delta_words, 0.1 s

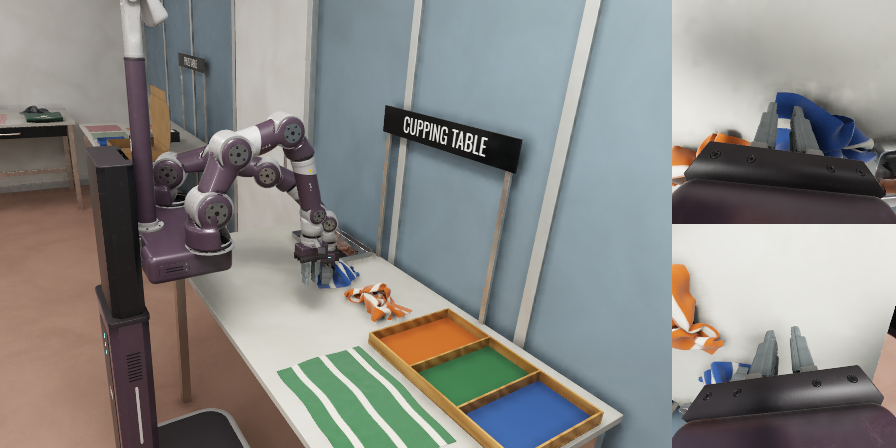R -39 745 1438, 0 100 0, -85 0 -53, 21. L 8 854 1653, 0 100 0, -16 0 99, 21. Base. Camera 885, 2 36 93, 100 -6 0

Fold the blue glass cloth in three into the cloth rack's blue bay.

R right 0 tipaway 0 L left 2 down 8 away 1 B500500500
